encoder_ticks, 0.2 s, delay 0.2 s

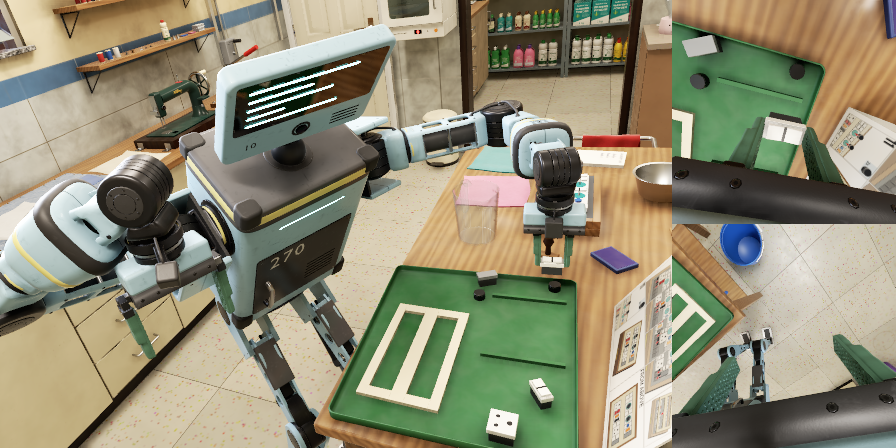R joints 164 68 -96 111 -60 115 -130, 380 -359 337, 0 0 -100, 0 -100 0, 110. L joints 128 59 -94 102 94 -91 -17, 514 337 127, 1 0 -100, 86 51 1, 44. Torso joints 366. Base. Camera 972 -484 757, -73 49 -48, 62 77 -16
3913,2819,953,3316,1363,3360,564,110,3504,2722,978,3208,3119,1008,1859,44,366,0,0,2048

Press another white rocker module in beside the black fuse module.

3913,2819,954,3316,1363,3360,565,110,3530,2905,962,3272,3115,988,1731,34,366,0,0,2048
